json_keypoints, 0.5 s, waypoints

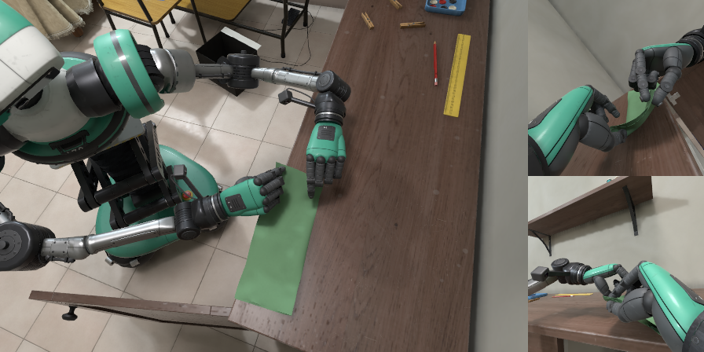R 471 410 862, -27 91 -31, 57 41 71, 0, tips 16 36 125, 17 50 125, 6 44 69, -10 41 61, -21 40 55. L 529 459 843, 49 -36 -79, -63 48 -61, 12, tips 15 -28 124, 15 -67 126, 6 -43 74, -10 -40 66, -21 -39 60. Camera 780 285 1454, -46 14 -88, 42 90 -8
{"right": {"points": [503.1, 300.7, 899.6, 465.2, 406.0, 855.2, 476.6, 414.2, 869.4], "thumb": [15.6, 36.0, 124.6], "index": [17.2, 50.4, 125.2], "middle": [6.3, 43.6, 68.6], "ring": [-10.4, 40.8, 60.7], "little": [-21.5, 40.2, 55.0]}, "left": {"points": [470.3, 502.6, 938.1, 519.2, 467.0, 833.2, 539.6, 451.7, 852.9], "thumb": [15.1, -28.0, 124.4], "index": [15.4, -67.0, 125.6], "middle": [6.4, -43.4, 73.7], "ring": [-9.9, -40.0, 65.8], "little": [-21.3, -39.2, 59.5]}}

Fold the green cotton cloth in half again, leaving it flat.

{"right": {"points": [503.1, 300.7, 899.5, 465.2, 406.0, 855.1, 476.7, 414.2, 869.4], "thumb": [14.8, 41.5, 123.5], "index": [18.2, 45.4, 124.1], "middle": [6.3, 43.6, 68.5], "ring": [-9.6, 41.3, 61.3], "little": [-21.0, 40.2, 55.0]}, "left": {"points": [475.1, 499.1, 941.3, 518.2, 468.1, 832.9, 535.9, 454.8, 846.9], "thumb": [15.0, -30.4, 124.2], "index": [15.4, -61.0, 124.7], "middle": [6.5, -43.6, 74.3], "ring": [-9.8, -40.1, 66.0], "little": [-21.5, -39.3, 59.8]}}
